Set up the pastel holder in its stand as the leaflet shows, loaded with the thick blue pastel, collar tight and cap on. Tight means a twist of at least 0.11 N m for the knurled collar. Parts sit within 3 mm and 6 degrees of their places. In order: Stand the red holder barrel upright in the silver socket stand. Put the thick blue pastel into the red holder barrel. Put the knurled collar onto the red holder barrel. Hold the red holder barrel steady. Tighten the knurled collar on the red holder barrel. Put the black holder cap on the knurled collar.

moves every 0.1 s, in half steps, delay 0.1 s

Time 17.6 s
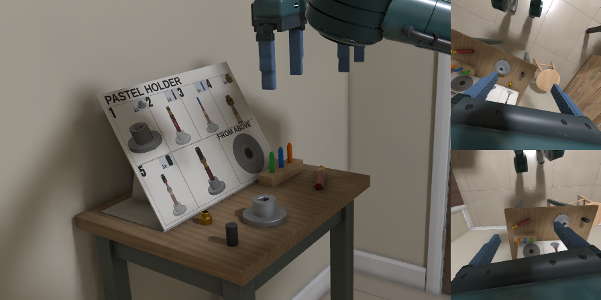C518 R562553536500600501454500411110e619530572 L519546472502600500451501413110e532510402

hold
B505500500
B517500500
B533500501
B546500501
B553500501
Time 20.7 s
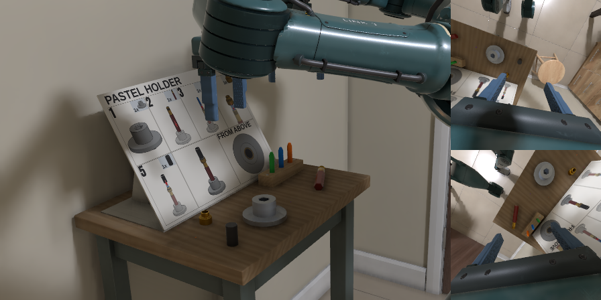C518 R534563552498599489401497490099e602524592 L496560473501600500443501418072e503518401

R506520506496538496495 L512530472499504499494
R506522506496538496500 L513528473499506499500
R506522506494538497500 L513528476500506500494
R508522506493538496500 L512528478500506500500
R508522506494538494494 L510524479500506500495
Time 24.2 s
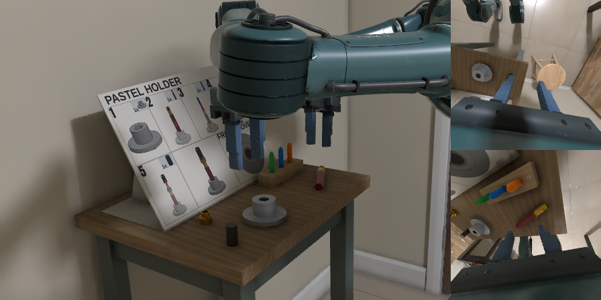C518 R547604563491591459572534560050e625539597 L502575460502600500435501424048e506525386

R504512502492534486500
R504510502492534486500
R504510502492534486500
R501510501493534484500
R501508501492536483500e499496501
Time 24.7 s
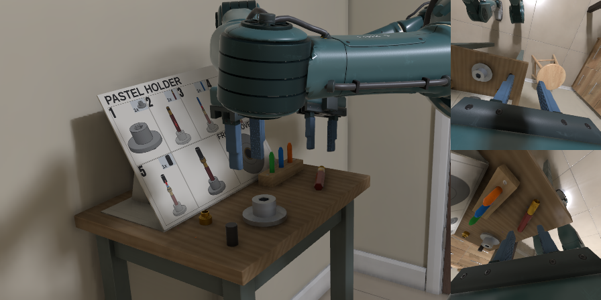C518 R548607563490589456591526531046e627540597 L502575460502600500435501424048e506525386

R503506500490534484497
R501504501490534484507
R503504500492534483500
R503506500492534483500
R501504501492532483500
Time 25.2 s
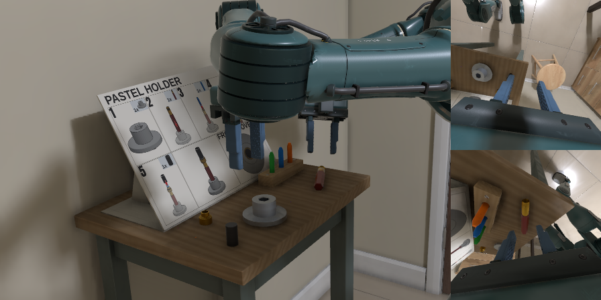C518 R549609563488587452599510495043e627539597 L502575460502600500435501424048e506526386

R499502501495520489500
R500502500497506497503
R501500499500500500500
R500500500500500500496
hold
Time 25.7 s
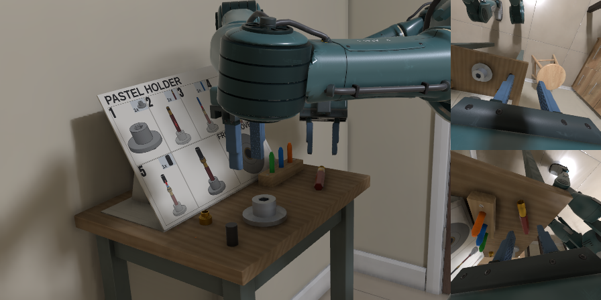C518 R550609563488586451599505486045e628540597 L502575460502600500435501424048e506526386

R500500500
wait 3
R499504499
R499508496500502500503
R497514491
R496518490500504497496
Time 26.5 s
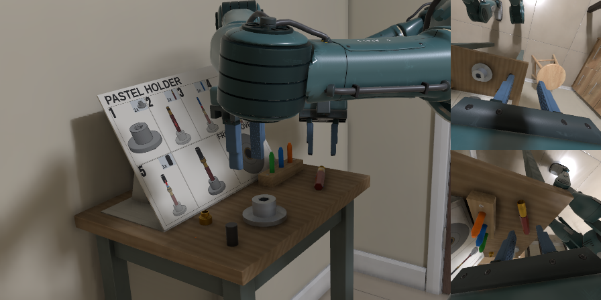C518 R549610563488586451599505485042e627540597 L502575460502600500435501424048e506526386

R495522491499506496500
R496524493499508496492
R497524491499508496500
R499524493500508497500
R497524494500506497490
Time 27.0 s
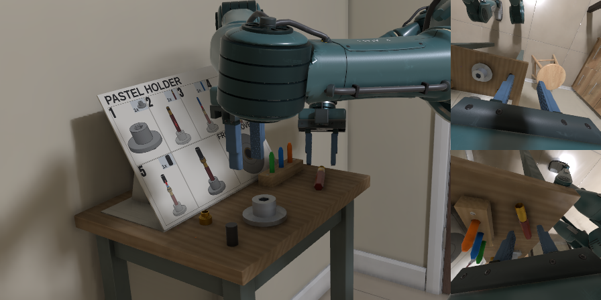C518 R549616561488586450598502480045e625542597 L502575460502600500435501424048e506526386

R497524494500504497495
R497522497
R499518499
R500512500
R500508500
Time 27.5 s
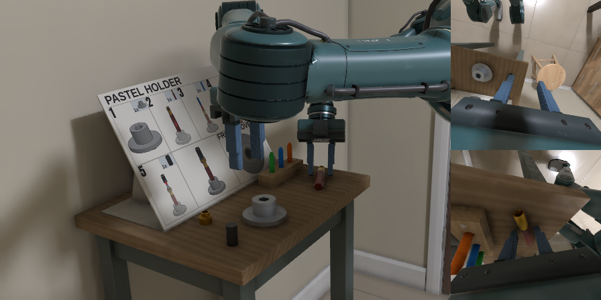C518 R548621560488586451597500476034e623544597 L502575460502600500435501424048e506526386

hold
hold
hold
R500500500500500500492
hold
R500500500500500500492
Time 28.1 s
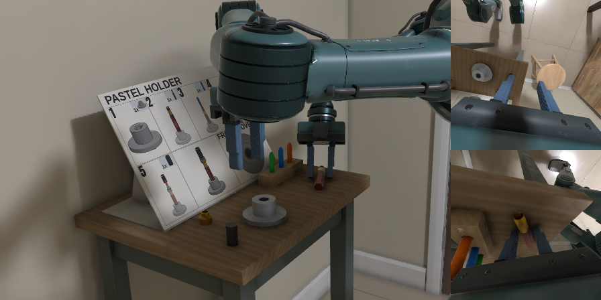C518 R548623560488586451597500477029e622545597 L502575460502600500435501424048e506526386

hold
R500500500500500500492
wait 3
R500500500500500500492
hold
hold
R500492500
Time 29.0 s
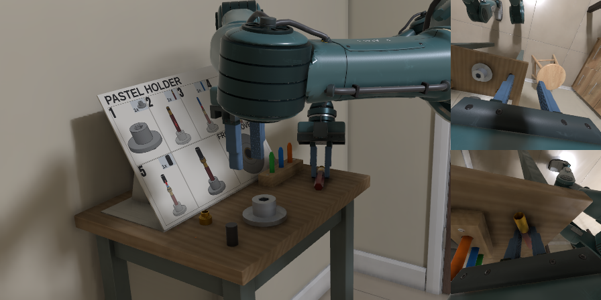C518 R548623560488586451597500477019e622545597 L502575460502600500435501424048e506526386

R500484500
R497478500
R499476499
R500474497
R500474497
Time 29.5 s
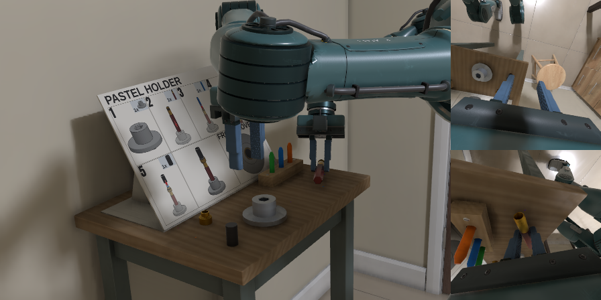C518 R548617559488586451597500477019e624543597 L502575460502600500435501424048e506526386

R497474497498494504500
R497474497498488507500
R496474496498484510500
R494472494500484511500
R496472493498482513500
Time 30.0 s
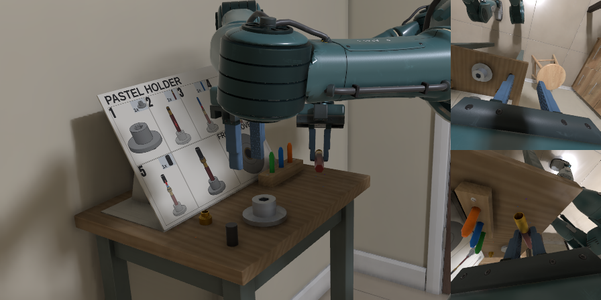C518 R547611558487585449599506485019e624541597 L502575460502600500435501424048e506526386

R495474491498482513500
R493474490500480514500
R493474487498480516500
R492474486498480516500
R492476486500478517500
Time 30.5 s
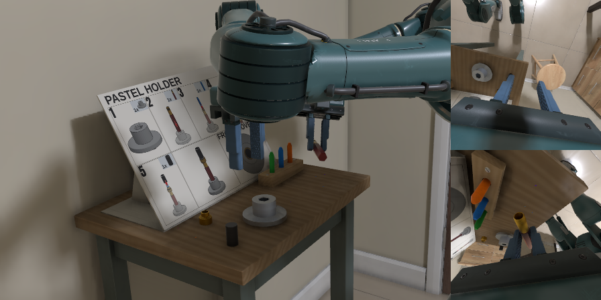C518 R545604556486583446598519503019e625540597 L502575460502600500435501424048e506526386

R490474484500478517500
R490476484500478517500
R489478483500478520500
R488480481500476520500
R486480480500476520500
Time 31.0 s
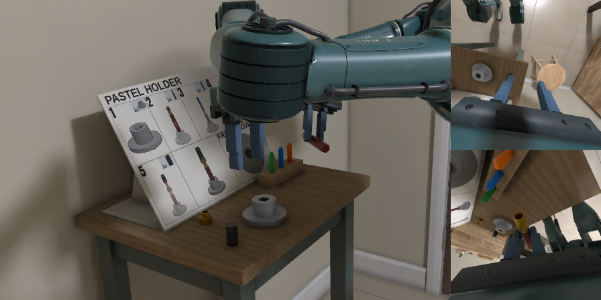C518 R542597551483580443591535523019e624540597 L502575460502600500435501424048e506526386

R485482478501476521500
R483484477500476523500e486496500
R482486476500476523500
R481484474501476524500
R481486474501474524500
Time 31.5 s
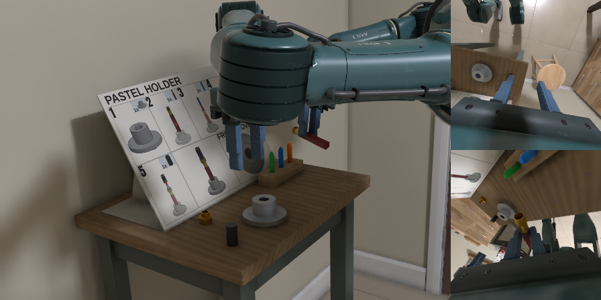C518 R537593545481577439575552542019e621540597 L502575460502600500435501424048e506526386

R481488474501474524500
R481488474501476524500
R479490473502476526500
R479492473502476526500
R479496473502476526500
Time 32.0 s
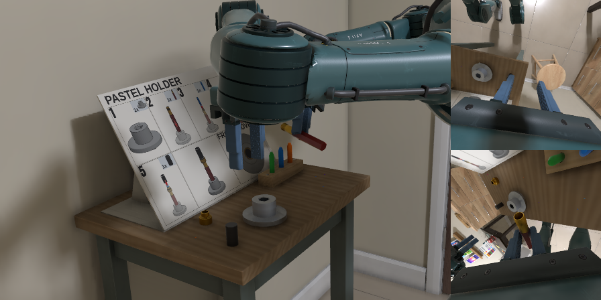C518 R532589538479573436549565558019e616542596 L502575460502600500435501424048e506526386

R479496473504476527500
R479496473502476528500
R481498471502476528500
R479500473504476527500
R479500473504478527500
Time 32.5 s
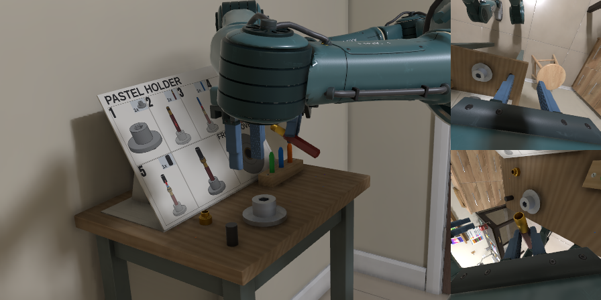C518 R526588529475569432514572568019e610546595 L502575460502600500435501424048e506526386

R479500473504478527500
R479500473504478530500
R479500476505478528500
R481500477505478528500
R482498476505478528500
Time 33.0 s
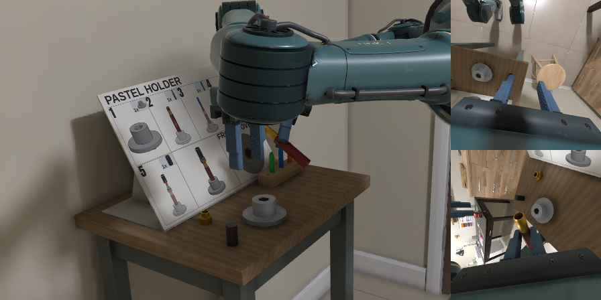C518 R520588523473566430484569571019e606549593 L502575460502600500435501424048e506526386

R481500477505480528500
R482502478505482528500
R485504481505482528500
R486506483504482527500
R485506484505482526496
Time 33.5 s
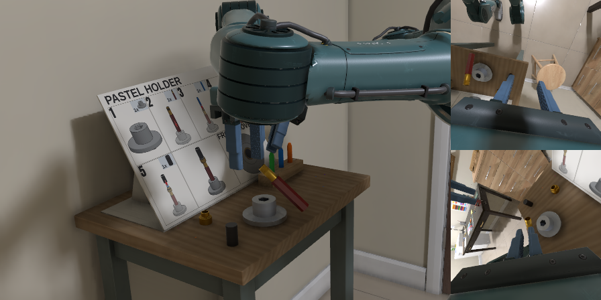C518 R516588516469561427452556567011e602554590 L502575460502600500435501424048e506526386

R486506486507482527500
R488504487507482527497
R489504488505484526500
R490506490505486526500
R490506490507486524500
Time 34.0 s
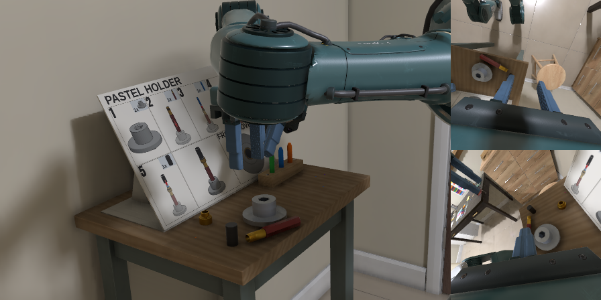C518 R513589513467557425432540561000e600558588 L502575460502600500435501424048e506526386

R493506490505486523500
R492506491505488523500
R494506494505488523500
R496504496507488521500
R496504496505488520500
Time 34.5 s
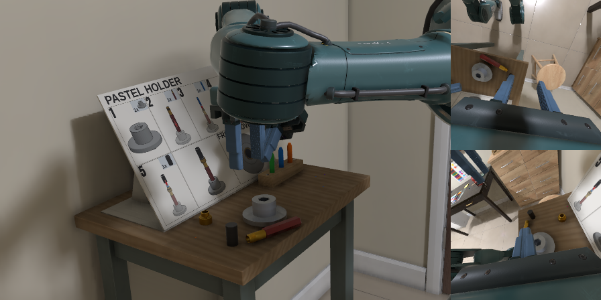C518 R511591510464554424418520553000e600562586 L502575460502600500435501424048e506526386

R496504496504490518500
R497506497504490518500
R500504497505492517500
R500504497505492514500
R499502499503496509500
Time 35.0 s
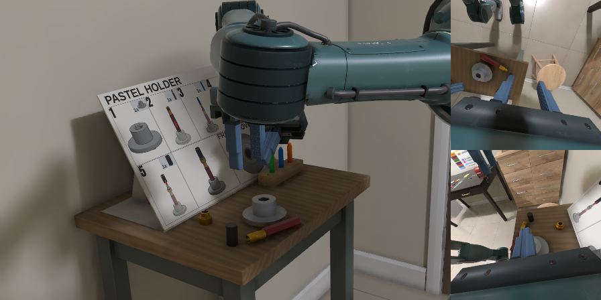C518 R511592509462551423411502545000e600565585 L502575460502600500435501424048e506526386

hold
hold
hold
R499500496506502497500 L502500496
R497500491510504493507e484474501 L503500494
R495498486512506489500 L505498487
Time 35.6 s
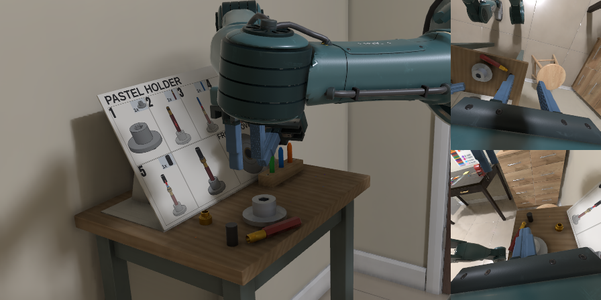C518 R510592509462552424411501546000e600564585 L502575459502600500435501424048e506526386

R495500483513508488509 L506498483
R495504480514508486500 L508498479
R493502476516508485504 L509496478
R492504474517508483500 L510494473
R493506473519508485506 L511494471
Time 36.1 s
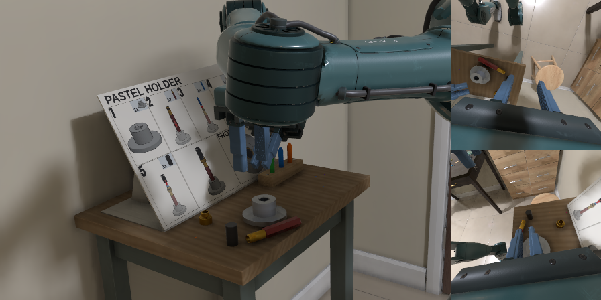C518 R508593503464567435415506553013e589555583 L504575454502600500435501424048e509526380

R493510473520510483500 L510494473
R493512473522510482506 L509496475
R492516472520510481500 L509496478
R494518470520512481506 L509498480
R495518472522512482500 L506498486
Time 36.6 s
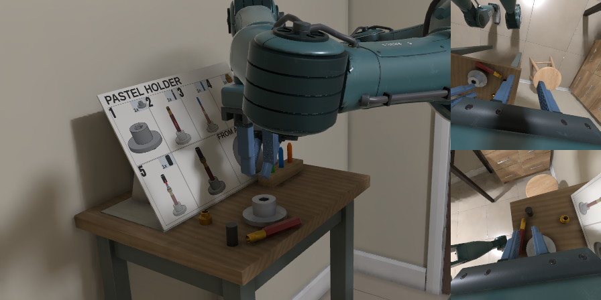C518 R507596497471581450421508560025e579550577 L507573448502600500435501424048e513526375

R496520473523510481500 L504498490
R498522474522510479500
R498522477522512479500
R500524480523512481500
R499524484522510482500
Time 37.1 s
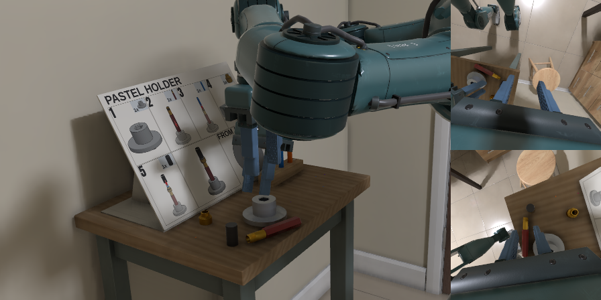C518 R505602490483594470429509570031e566545564 L508573446502600500435501424048e514527372

R499526487520510481500
R499524487519510482500
R502522490520510483500
R502520496520508483500
R501520499519508485500
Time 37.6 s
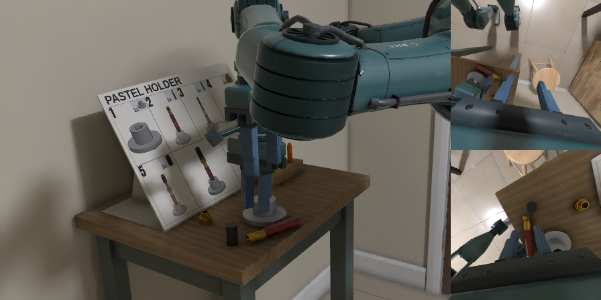C518 R505609487498599490438506578031e557544549 L508573446502600500435501424048e514526373

R501518499516508485500
R503516500514508486500
R504514502514508489500
R503512503513506490500
R503508503510504490500
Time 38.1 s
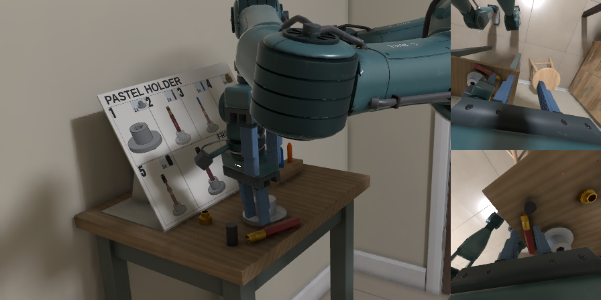C518 R506614487511599505444502583031e554544537 L508573446502600500435501424048e514527373

R501504501507502493500
hold
hold
hold
R500502500
R500508500499500501503
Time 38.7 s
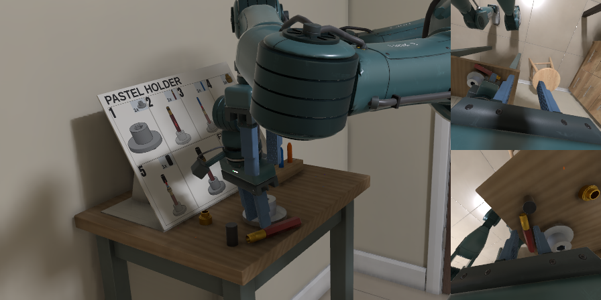C518 R506615487516598510446500584031e553545533 L508573446502600500435501424048e514527372

R500514500
R500518500500500500494
R500520500
R500522500
R500524500
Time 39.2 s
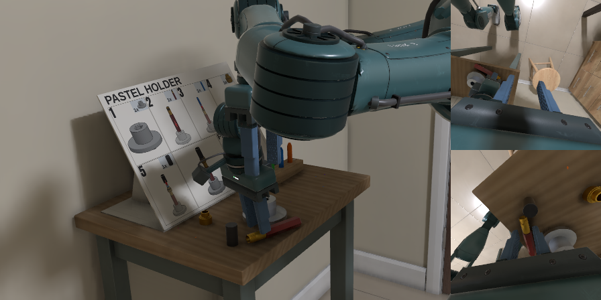C518 R506618487515598510446500584028e553547532 L508573446502600500435501424048e514527372

R500522500
R500516500
R500510500500500500503
hold
R500502500500500500497
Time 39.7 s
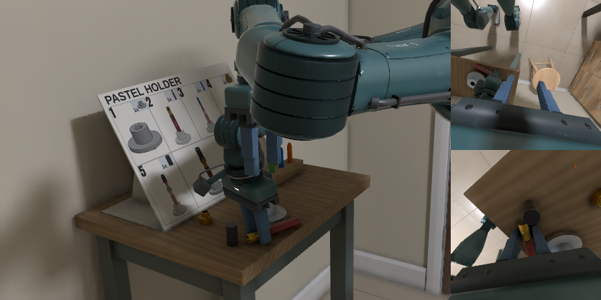C518 R506623487515598510446500584030e553549531 L508573446502600500435501424048e514527372

hold
hold
hold
hold
R500502500500500500492
hold
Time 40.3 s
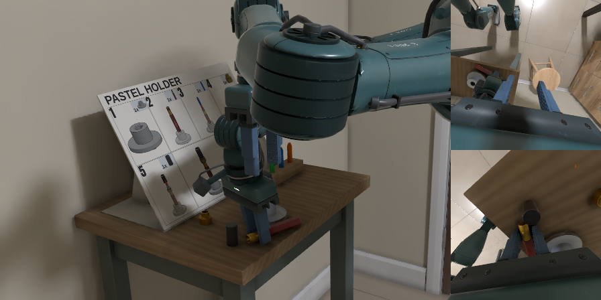C518 R506623487515598509446500584023e553549531 L508573446502600500435501424048e514527372

R500502500500500500492
hold
R500502500500500500493
hold
R500502500500500500493
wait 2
R500500500
R500496500
R499492501
R497486500
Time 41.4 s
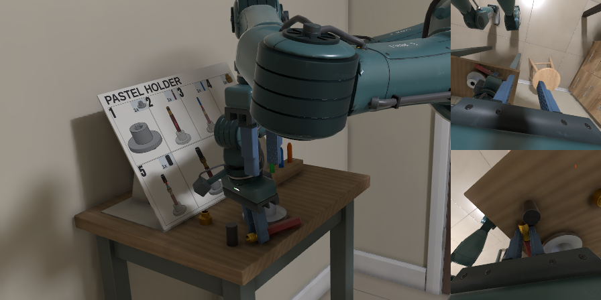C518 R506623487515598509446500584016e553549531 L508573446502600500435501424048e514527372

R499484501
R499484501
R499488501
R500492500
R501496501
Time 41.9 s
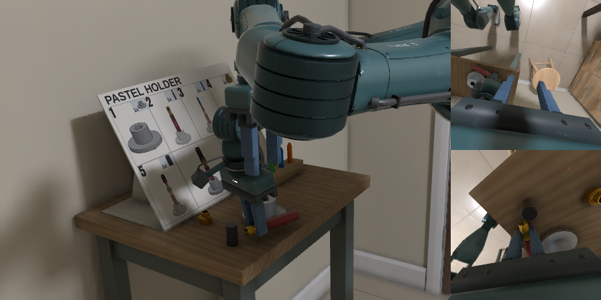C518 R506619487515598509446500584016e553547532 L508573446502600500435501424048e514527372

hold
hold
hold
R499496499499500501500
R499490499496500504500
R500486500494498506500
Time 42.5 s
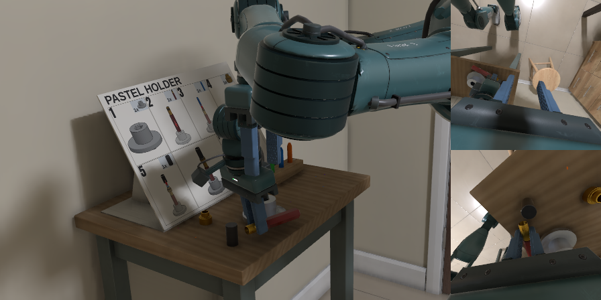C518 R506619487515598509446500584016e553547532 L508573446502600500435501424048e514527372

R500484500493496507500
R499480499490496507500
R499478499489496508500
R500476500488496511500
R500474500486496514500
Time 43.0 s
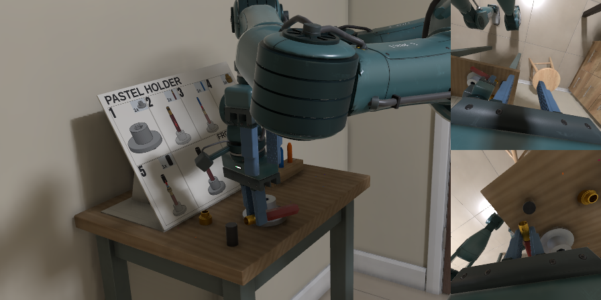C518 R506614487508600502443503582016e554545540 L508573446502600500435501424048e514527372

R501470501484496512500
R501468501483494514500
R499468501483494514500
R498468504483494517500
R498468507481494518500
